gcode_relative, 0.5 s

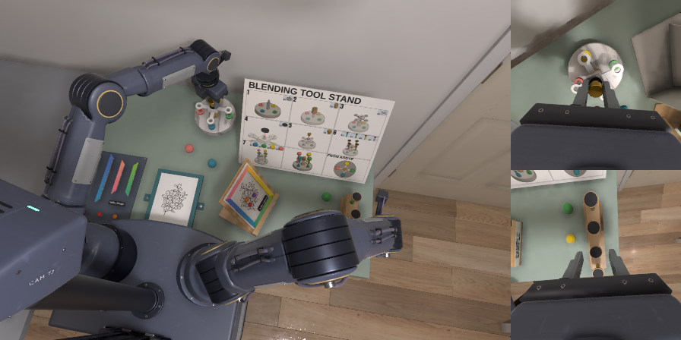R 248 -524 135, 25 0 -97, 0 -100 0, 48. L 597 -34 102, 0 0 -100, -53 -85 0, 26. Base. Camera -9 -276 1105, 36 6 -93, 17 -99 0

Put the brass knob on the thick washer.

T2 G91 G1 X-0.8 Y-0.2 Z-0.1 A0.3 B0.0 C-35.2 S19.2
